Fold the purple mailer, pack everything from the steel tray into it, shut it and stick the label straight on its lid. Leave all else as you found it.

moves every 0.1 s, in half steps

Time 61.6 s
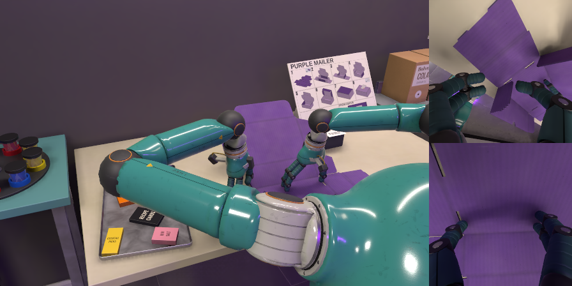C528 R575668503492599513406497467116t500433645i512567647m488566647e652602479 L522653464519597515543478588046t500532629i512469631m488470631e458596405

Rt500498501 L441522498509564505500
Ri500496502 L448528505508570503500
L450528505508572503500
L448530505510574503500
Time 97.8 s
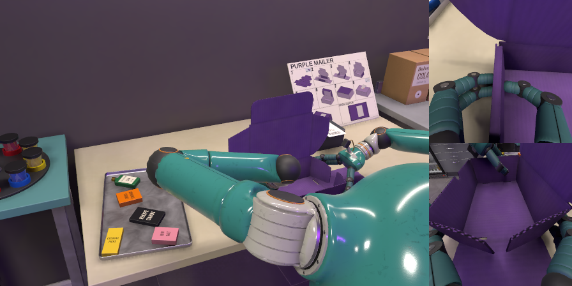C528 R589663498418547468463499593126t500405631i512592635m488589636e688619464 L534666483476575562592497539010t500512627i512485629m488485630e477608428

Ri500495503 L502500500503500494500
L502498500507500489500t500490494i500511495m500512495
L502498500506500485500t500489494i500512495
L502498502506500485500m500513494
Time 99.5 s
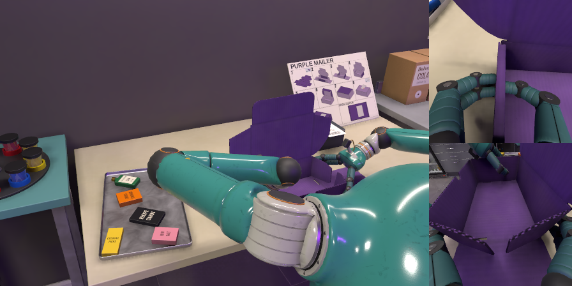C528 R589663498418547468463499593126t500404631i512591635m488589636e688619464 L534667482476574563592497539005t500509627i512487629m488487629e477608429

Rt500503502 Lt500496498
L502520500i500505498
Lm500506498
Lt500497499m500505498
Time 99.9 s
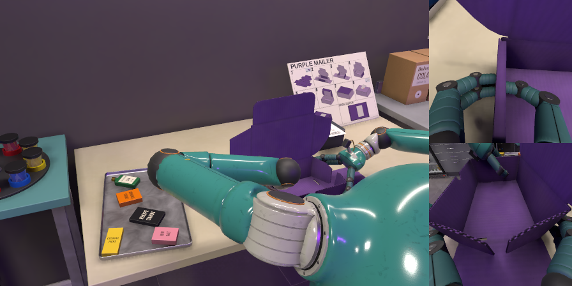C528 R589663498418547468463499593126t500404631i512590636m488589636e688619464 L534668482476574562592497539005t500509626i512487629m488486629e477609429

Rt500503501
L500526500
Rt500502501 L500538502i500505499
L500542500t500499500i500502500m500503500
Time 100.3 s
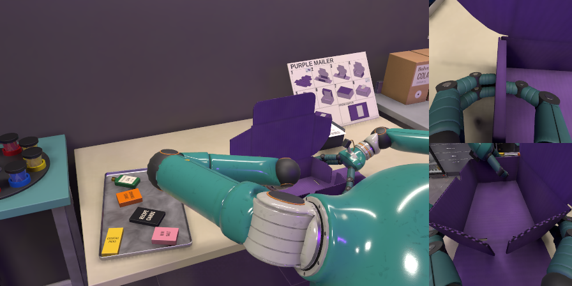C528 R589662498418547468463499593126t500406631i512590636m488589636e688619464 L534668482477575562592497539006t500509627i512487629m488486629e477609428

Rt500501501 Lt500501500i500501500m500501500
Lt500502500i500499500m500499500
Rt500500501 L498536502t500502500
Li500500499m500500499
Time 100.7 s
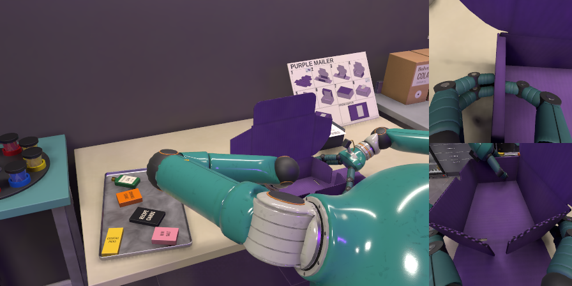C528 R589663498418547468463499593126t500405631i512590636m488589636e688619464 L535669482479577560592496538010t500511627i512484630m488484630e477609428

Rt500501500
Rt500501500 L494534503
L494536503
Ri500498501
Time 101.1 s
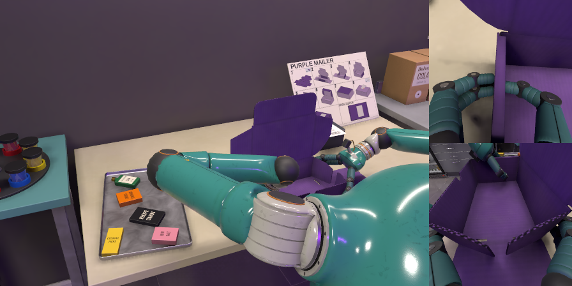C528 R589663498418547468463499593126t500405631i512590636m488589636e688619464 L535669482479578559592496538010t500511627i512484630m488483630e477609428

L494538501
hold
Lm500502499
Rt500499500 Lt500501500m500501499
R507500507500496500500t500498499i500500501m500501500 L492526501t500502500i500500499
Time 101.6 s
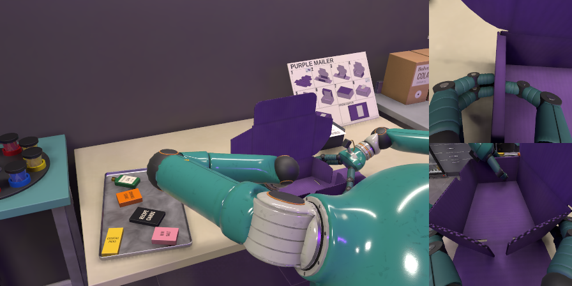C528 R589662498418547468463499593126t500404631i512591635m488589636e688619464 L535669482479578559592496538011t500511627i512484629m488483629e477609428

R521498517500492500500t500499500i500499501m500500501 L492510501t500501500
R529496522502490500500t500498498i500505498m500507497 L492492503t500502500i500498499m500499499
R533496522502490500500t500501501i500504498m500504498 L494476503t500501500i500499500m500499500
R533496522502488500500t500497497i500508495m500508495 L498460500t500507501i500497501m500496501
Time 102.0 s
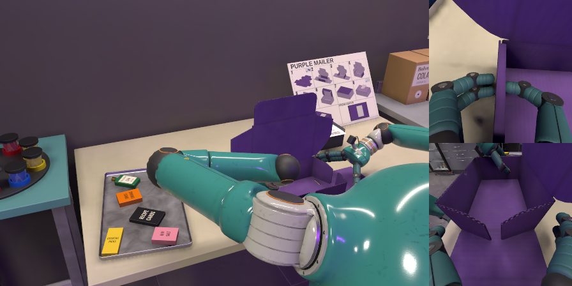C528 R596662502420547463457498590126t500403630i512594634m488594634e686619465 L534666483477576561592497539013t500513627i512483629m488483629e477608428

R533496522502488500500t500499499i500503497m500504497 L500450500t500505502i500500502m500499502
R537496521500492498500t500496497i500506496m500506496e489488508 L504448497499494496500t500509502i500494501m500495501e498466502
R541494520499496494500t500497498m500504497 L507448493494488487500t500504502i500498501m500498501e500466502
R545488522496504488500t500498498 L514450486490478475500t500508501i500493500m500493500
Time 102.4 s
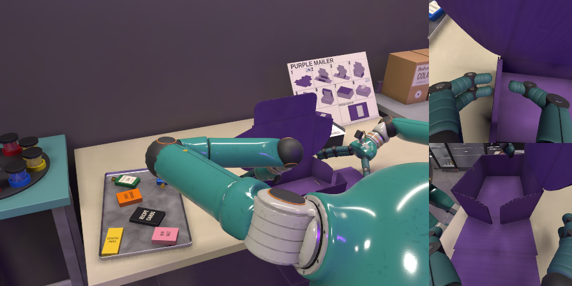C528 R604660507423549459452499588126t500399627i512601630m488600630e684617467 L535654481478578558589492545025t500521629i512479630m488479630e477602429

R549486519491514479500i500501499 L521452479485468464500t500503501i500498501m500498501
R553480519488520475500 L525452478482462456500t500507500i500493500m500493500
R555480517488522473500t500499499i500501499m500502499 L527456480479458454500t500502500i500498500m500498500
R555480517488524473500 L530464486480454456500t500507500i500493500m500493500
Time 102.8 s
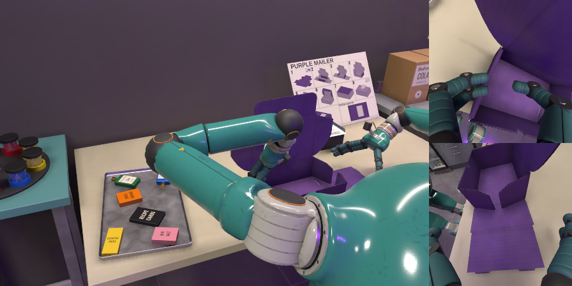C528 R616656511428560465467514593126t500399626i512601629m488602629e689610465 L541644477490590542566475571036t500527629i512474630m488474631e477599429

R553478519490524473500 L533472493482448458500t500502500i500498500m500498500
R555478519490522473500 L538480501483440462500t500506501i500493502m500493502e525502521
R553478519488522473500 L543486506483434464500t500501501i500500501m500501500
R553480519488522473500 L546490510483430466500t500504503i500493505m500493505
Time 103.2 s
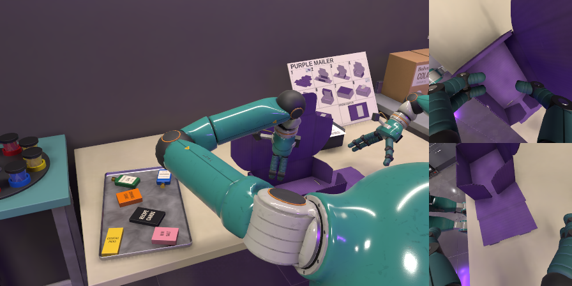C528 R628651515435571472488527596126t500398626i512601629m488602629e694602463 L550640477500596527519473594045t500532630i512470632m488470632e482600433

R553480519488522473500 L544492512483428466500t500504504
R540484513491516479500e503472495 L532494510488446475500t500504503
R519492505497508490500 L515498504
L502500500500496498500
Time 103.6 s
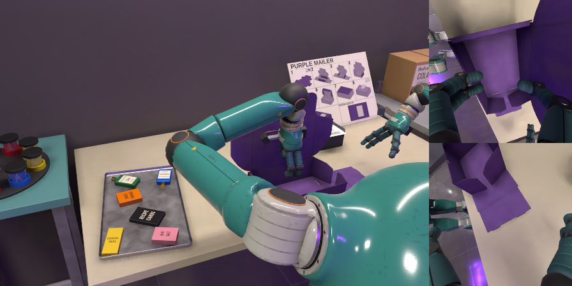C528 R635649517441577475501532595126t500398626i512601629m488602629e695597462 L556639478506598521486480597055t500536634i512464636m488464636e487602437

hold
L500502500500500500500
Lt500501501
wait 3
R500500500
Rt500504504i500496504m500495504
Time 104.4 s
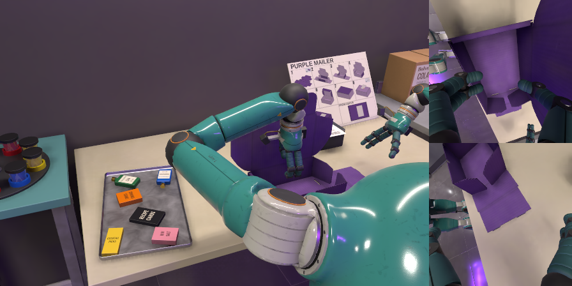C528 R635649517441577475501532595126t500398626i512601629m488602629e695597462 L556639478506598521486480597056t500537635i512464636m488464636e487602437

Rt500513511i500487510m500486510
Rt500521516i500478515m500478515
Rt500522516i500477514m500477514
Rt500515510i500483509
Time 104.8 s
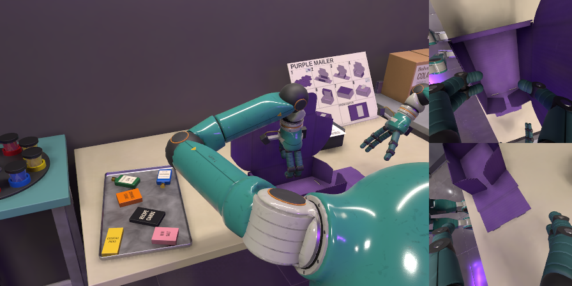C528 R635649517441577475501532595126t500417641i512583642m488583643e695597462 L556639478506598521486480597056t500537635i512464636m488464636e487602437

Ri500491504m500491504
hold
hold
R498502498497506496500t500502500i500499500m500499500 L520500511495476497500t500501502i500498502m500499502
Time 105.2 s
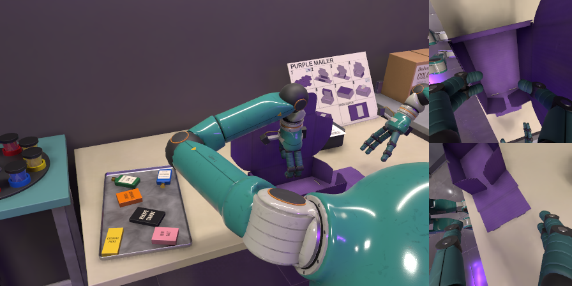C528 R635649517441577475501532595126t500425646i512574646m488574647e695597462 L556639478506598521486480597056t500537635i512464636m488464636e487602437

R495504495495514491500t500507502i500495502m500495502 L541498520493450493500t500503503i500497503m500497503e542474526
R495506495495516491500t500503500i500497500m500497500 L550498523491440491500t500502503i500498503m500498503e551470529
R497506496497516490500t500503499i500495500m500496500 L547498522491440491500t500502503i500498504m500498504e552484527
R495506497497516490500t500502499m500497499 L547502522491440491500t500502502
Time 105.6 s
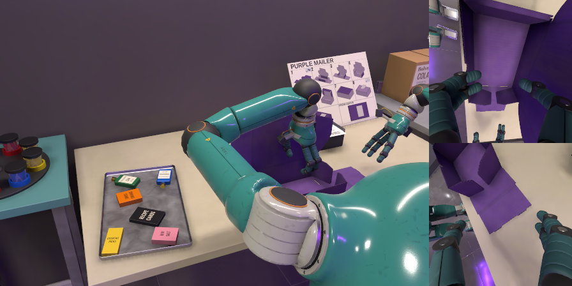C528 R634650516444580478513535593123t500429646i512569647m488570647e696596461 L565639483504599516447488584062t500540639i512461640m488461640e497598442

R493504495495514491500t500503499i500497499m500497499 L548500524491440493500t500501502i500498503m500498503
R495506495495514491500t500503500i500496500m500496500 L548500524491440493500t500501502
R495506495495516491500t500503500i500496500m500496500 L547502522491440493500t500502504i500498503m500498503
R495506497497516490500t500503500i500495500m500495500 L545504522493440493500t500502503
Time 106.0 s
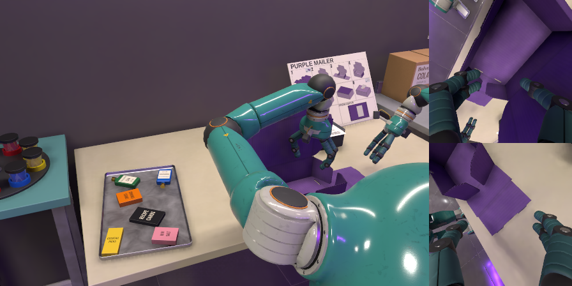C528 R633651515447583481526537589114t500433646i512565647m488565647e697594460 L575639488503599511415497553067t500542642i512458643m488458643e510598447

R495506497497516490500t500503500i500496500 L542506522493440495500t500503503i500498503m500498503
R495506497495516491500t500503500i500496500m500496500 L540510523494440497500
R495506495495516491500t500507500i500496500m500496500 L538514523494440497500t500502502i500498502m500498502
R495506495495514491500t500503500i500496500m500496500 L534514526494440499500t500501501
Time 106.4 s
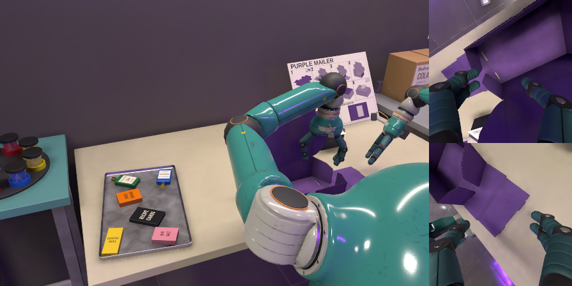C528 R632653514451586484539538584104t500438646i512560647m488560647e698593460 L584642493502600506401501510073t500545645i512456646m488456646e522598449

R495504497497514490500t500506500i500496500m500496500 L534516526492440499500t500502501i500498501m500498501
R494506497497516490500t500502500i500496500m500496500 L533522522492442499500t500501500i500499500m500499500
R495506497495516491500t500506500i500495500m500495500 L529530520494448501500
R495506495495516493500t500502500i500495500m500495500 L518540514498466500500
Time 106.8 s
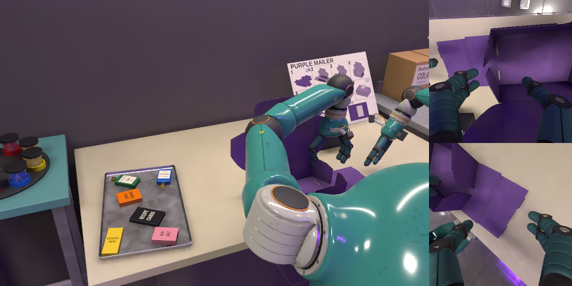C528 R631654514455588487551537577094t500443646i512555647m488555647e697592460 L591646498500600500405500468076t500547646i512454647m488454647e535599450

R495506495497516490500t500506500i500495500m500495500 L509550507500484500500
R495506495495514491500t500507500i500495500m500495500 L501554504
R494504497495514491500i500495500m500495500 L498552500
R494506497495516491500t500506500i500495500m500495500 L487542496
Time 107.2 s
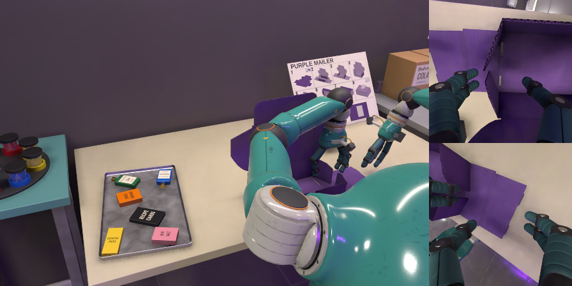C528 R630655513460591488562536570081t500450646i512549647m488549647e697591460 L592657499500600500408500461076t500547646i512454647m488454647e536604449

R495506495497516490500i500495500m500495500 L476530489
R495506495497516490500t500504497i500495498m500495498e496492503 L470518488
R495504497495516491500t500504497i500495496m500495496 L468512488
R494504497495514491500t500502498i500495494m500495494 L468510488
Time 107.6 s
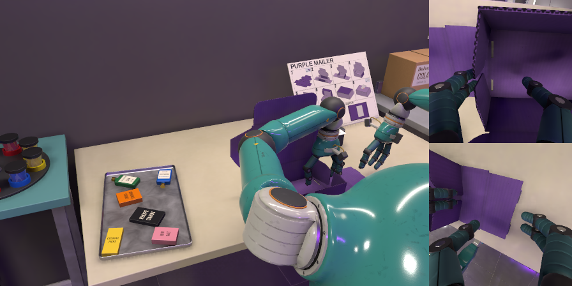C528 R629656512465593490572534560069t500456644i512542645m488542645e696590461 L586662496500600500408500461076t500547646i512454646m488454647e528608449

R495506497495514491500t500504495i500495493m500495493 L470512488
R495506497497516490500t500505494i500496494m500496494 L476518489
R493506495497516490500t500505493i500496493m500496493 L481522493
R493506495495514491500t500503494i500497494m500497494 L489524495
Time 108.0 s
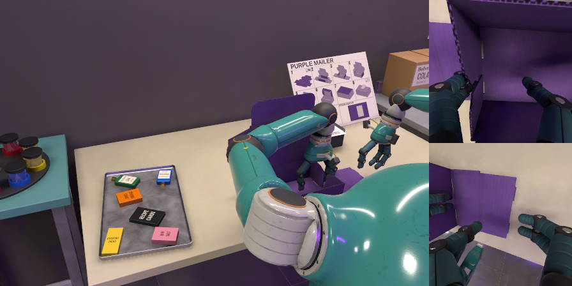C528 R628658511471595491581530550057t500462638i512536637m488536637e694590462 L581666494500600500408500461076t500547646i512454646m488454647e522611448

R495506497495516491500t500502496i500496494m500496494 L494526497
R496506499495516491500t500502497i500497496m500497496 L496528499
R495506497497514492500t500502497 L496526499
R495504497497508494500t500503496 L496520499
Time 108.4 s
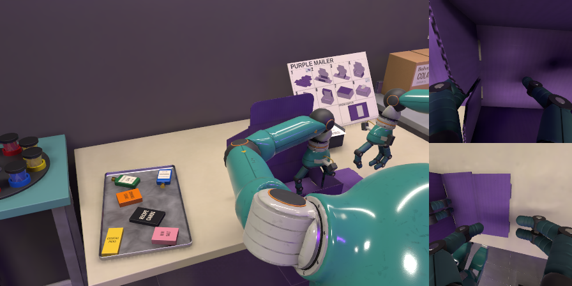C528 R627659510476596490588526539050t500465632i512531631m488532631e692590464 L580670493501600501408501461076t500547645i512454646m488454646e520614448

Rt500503499i500499500m500499500
Rt500504501i500496499m500496499
Rt500501500i500499500m500499500
Rt500502498i500498499m500498499 Li500500501m500500501
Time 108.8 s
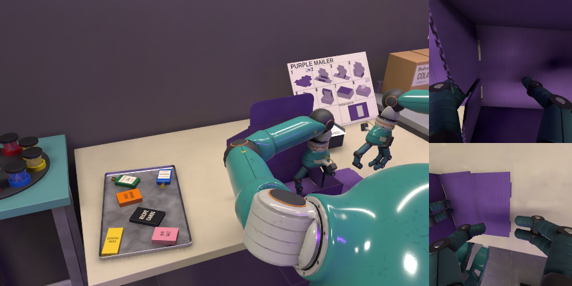C528 R626659510477597489589526538044t500468630i512529630m488529630e692590464 L580670493501600501408501461076t500546645i512454646m488454646e520614448

Rt500500498i500502500m500502500 Lt500501501
R501500504
Rt500499500i500502501m500502501
R501500504 Li500501501
hold
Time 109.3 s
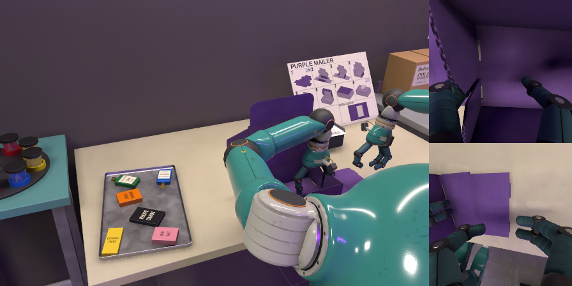C528 R627659510477597489589526538046t500468630i512531631m488531631e692590464 L580670493501600501408501461076t500546646i512454647m488454647e520614448

Lt500502500
hold
R494518497501502496500t500501500i500499500m500499500 L496522501
R484548488505504489500e487506510 L496524501
R482562486505504489500e484510512
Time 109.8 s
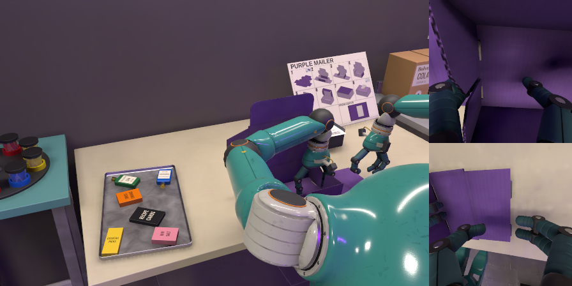C528 R625665508481598492590521537045t500469630i512531631m488531631e690591465 L580670493501600501408502461076t500547645i512455647m488455647e520614448

R489550493m500499500 Li500500501
R494532499 L496526499
R490514499
R483504496
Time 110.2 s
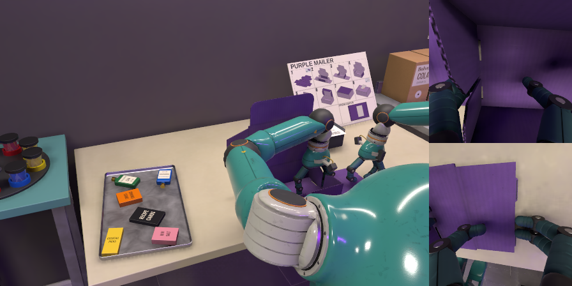C528 R623671508482598493591519537044t500469630i512530630m488530631e688593467 L580670493502600501408502461076t500547645i512455647m488455647e520614448

R481504495500500500500 Li500499501
R483500494
R485494496 Lm500498501
R490490497i500496500m500494499
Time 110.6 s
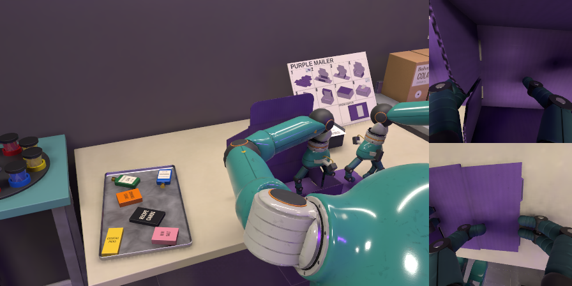C528 R621670507483598493591518537049t500469630i512535631m488536632e688593467 L580670493502600501408502462076t500548645i512455647m488455647e520614448

R492488497i500494499m500492498
R492488497i500493499m500491498
R490490497i500492499m500490498 Li500498500m500497500
R490488497i500491499m500489497
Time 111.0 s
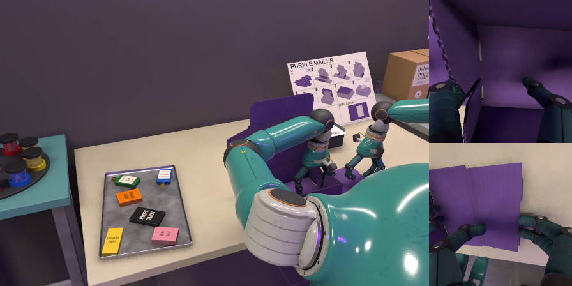C528 R621668507483598493591518537048t500469630i512534631m488535632e688592467 L580670493502600501408502462076t500548645i512455647m488455647e520614448

R488484498i500491498m500489497
R485482496i500490498m500489496 Lt500500501i500497501
R483480496m500489496 Lm500496501
R479476495i500491498m500489496 Lt500499501
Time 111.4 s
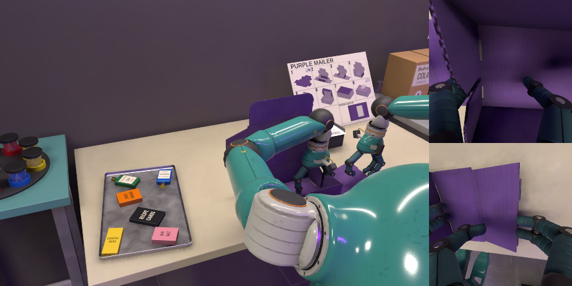C528 R621663507483598493591518536045t500469630i512531630m488532631e688590467 L580670493501600501408501462076t500548646i512456646m488455646e520614448

R475474493i500491498 Li500496501
R468472490m500490496 Lm500495501
R462472487m500490497 Lt500498500i500495501
R477480493t500499500i500494500m500492498
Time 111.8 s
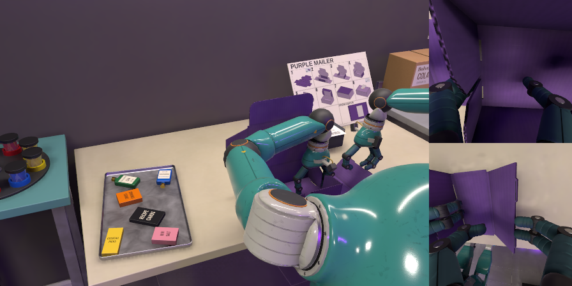C528 R616656505483598494591518536041t500469630i512527628m488527629e687588467 L579670493501600501408501462076t500548646i512455647m488455647e520614448

R511494509 L498526500i500495501m500495501
R539520519i500498502m500496499 Li500495501m500495500
R547552522i500501502m500499499 Lt500499500
R534558515i500505502m500502501e508514497
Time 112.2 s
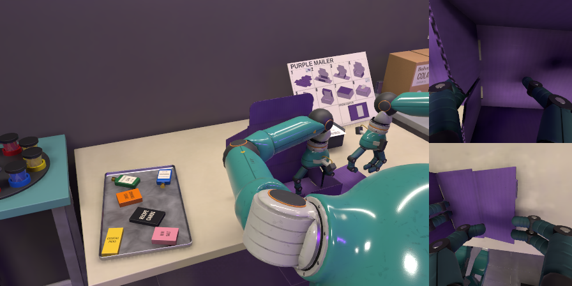C528 R623663508482598492591519537039t500468630i512525630m488523628e689590466 L579670493502600501408502462077t500547645i512454647m488453647e520614448

R516532510i500506501m500506502
Rm500507502
R500502502
hold
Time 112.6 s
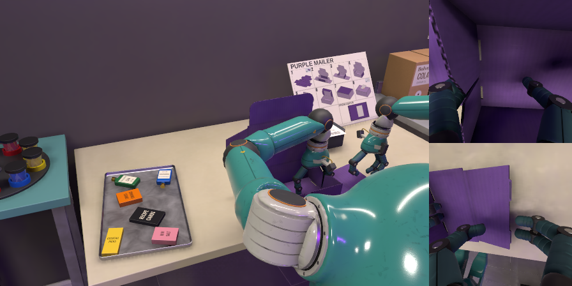C528 R624665508482598493591519537045t500468629i512530631m488530630e690590466 L579670493502600501408502462077t500547645i512455647m488452647e520614448

Li500495501m500499501
hold
R501504504 Lm500500501
Lt500498501i500494500m500501500
hold
R500502502
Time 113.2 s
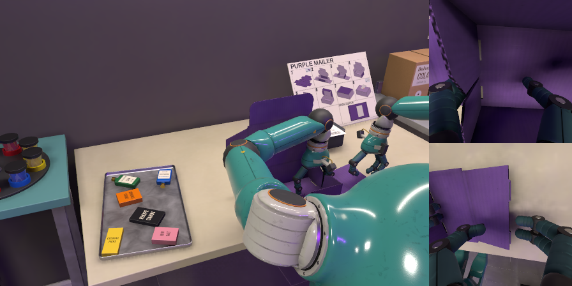C528 R624665508482598493591519537045t500468629i512531631m488531630e690590466 L579670493501600501408502462077t500547645i512455646m488452647e520614448

Lm500502500
R500506502
R496522501
R490538497498502502500 Lm500503501
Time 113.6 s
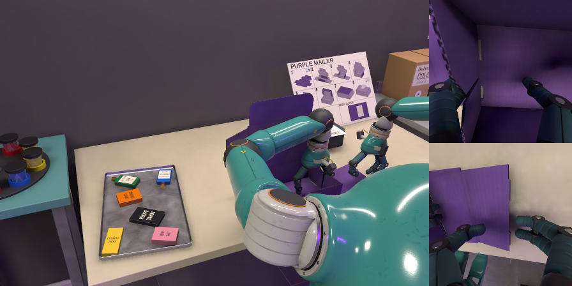C528 R624667508482598493591519537045t500468629i512531631m488531630e689591466 L579670493501600501408501462077t500547646i512455646m488452646e520613448

R485530496 Li500493501
R483512494 Lm500504501
R477500493
R473494492t500499501 Lt500497500m500504500
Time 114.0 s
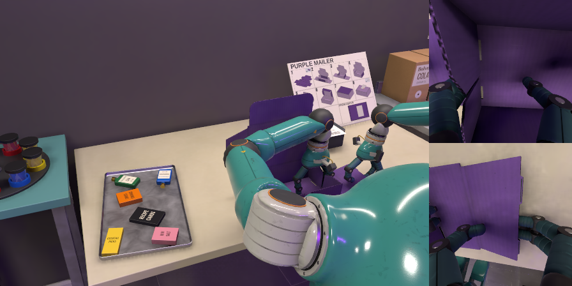C528 R620670506481598492591520536045t500468629i512531631m488531630e688593467 L579670493501600501408501462077t500548646i512455646m488452647e520613448

R475478493t500500501i500498500m500498500 Lm500505500
R481462495t500504500i500496499m500496499
R485460496t500510497i500491497m500491497
R486466498t500511496i500491497m500491497 Lm500505501
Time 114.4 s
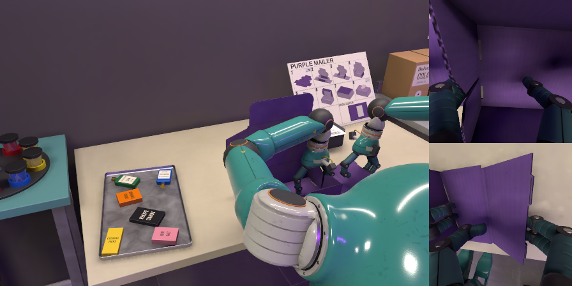C528 R616663505481598493591520536038t500472629i512527630m488528630e687591467 L579670493502600501408502462077t500548645i512455646m488453646e520614448

R490480499t500510496i500491497m500490497 Li500492501m500506501
R494492501498500502500t500504499i500495499m500495499
R496496501495498509500t500503499i500495498m500496498
R498494502494500515500t500500501i500498499m500499499 Lt500496500
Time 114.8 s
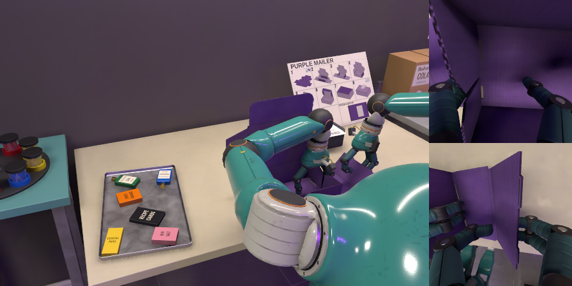C528 R614660504479597491590523536023t500481626i512520628m488521628e687590467 L579670493502600501408502462077t500548645i512455647m488453647e520614448

R501494504492500517500t500502499i500497499m500497499 Lm500506500
R503494504493500519500t500499500i500499500m500499500 Li500491500m500507500
R503494504493500519500t500510496i500489498m500489498
R503496504492500517500t500509497i500490498
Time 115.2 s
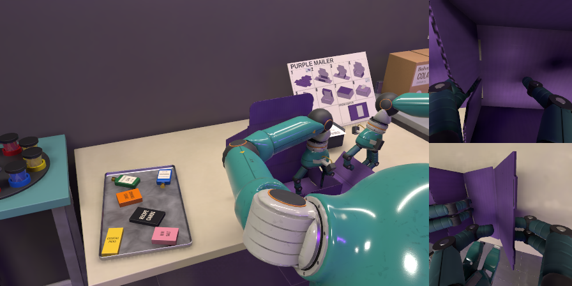C528 R614658504465593486586537534018t500483626i512518627m488518627e691591465 L579670493502600501408502462075t500547645i512454646m488457646e520614447

R505498505492500517500i500491498 Lm500503501
R505500505492500517500t500502500i500496499m500496500 Lm500501501
R507500505494500515500m500498500 Lt500497501m500500501
R507500505494500513500t500501499i500498499m500498499
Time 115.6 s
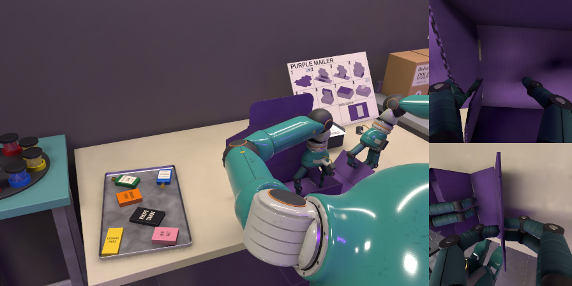C528 R615658505454587482581549532003t500490624i512510626m488511626e693594463 L579670493502600501408502462074t500547645i512454646m488458647e520614448

R507502505495500509500t500508498i500491498m500491498 Li500491502m500499500
Rt500507499i500492499m500492499 Lm500498500
Rt500504501
Rt500505499i500493498m500493498 Lm500497499
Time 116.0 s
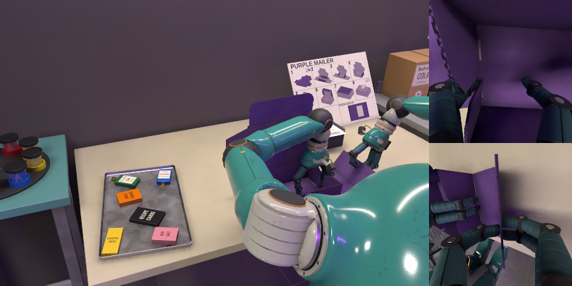C528 R616657505451585480579553531000t500492625i512508628m488508628e694594463 L579670493502600501408502462074t500546646i512454646m488457647e520614448

Rt500509495i500490495m500490495
Rt500510494 Lm500497499
R498502502t500512493i500488494m500488494 Lm500498500
Ri500487493
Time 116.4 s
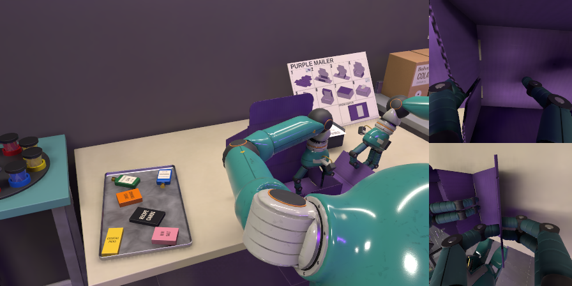C528 R616657505451585480579553532000t500492626i512508629m488508629e694594463 L579670493502600500408502462076t500547646i512454647m488454646e520614448

Rm500487493
hold
R496498501501500496500e498488500 Lt500498500i500491501m500501500
R481478495510500472500e478464513
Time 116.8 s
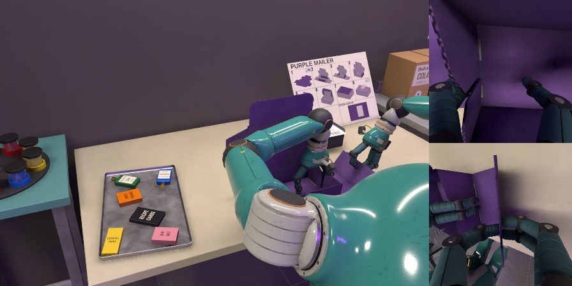C528 R616657505452586481579552532000t500492627i512507630m488508630e694593463 L579670493502600501408502462076t500547646i512454647m488454646e520614448

R462458487521500447500
R449446483525500436500 Li500490501m500500501
R447450483524500440500 L498524498t500500499i500487501m500498501
R464470491517500461500 L487506494t500501500m500497501
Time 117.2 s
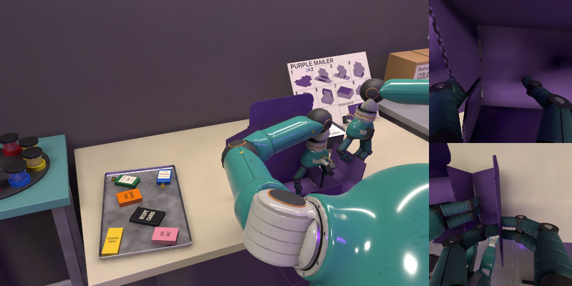C528 R608647501490599495592511537000t500492627i512507630m488508630e679583470 L579669493503600501408503462075t500546646i512455647m488454646e519614447

R486488500 L472488486497502506500i500487500
R498498502 L455480478t500502500i500490499m500498500
L436482473t500501500i500497499m500501500
L421492469t500499500i500498500m500499500
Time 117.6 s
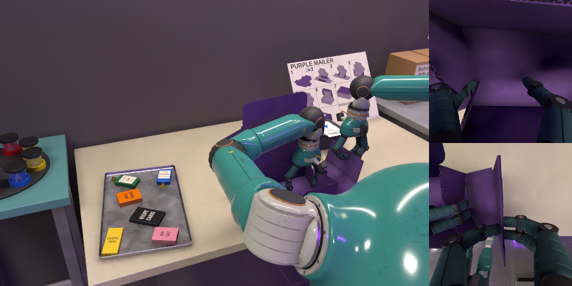C528 R606646501496600499593504537000t500492627i512508630m488508630e676581472 L570666489501600500407501463085t500548645i512441647m488451647e509613445

L417500469t500492500i500506501m500505500
L423508470t500483498i500514501m500512499
L436516475t500473495i500523500m500521498
L459528483t500474494i500522499m500521497
